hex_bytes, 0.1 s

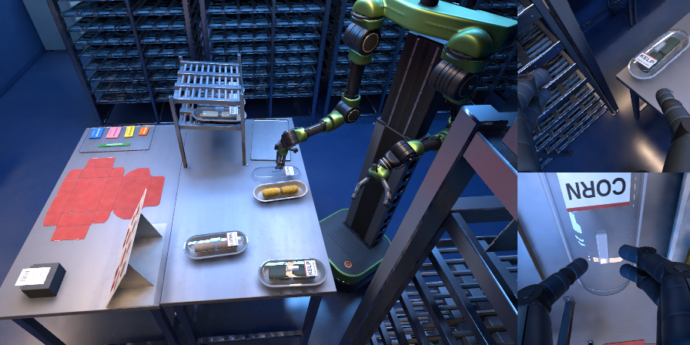R 112 1208 1323, -20 98 -7, 8 -5 -100, 33, tips 0 -26 146, 12 24 147, -12 25 146. L 452 965 847, -37 51 -78, -74 34 57, 116, tips 0 68 146, 12 -66 147, -12 -66 147. Base. Camera 1289, 0 69 72, 100 0 0

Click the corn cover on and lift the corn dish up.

80A7F886D800800800BB980080080080080080080080080080080080080080080013A800800800800800800800800800800800800
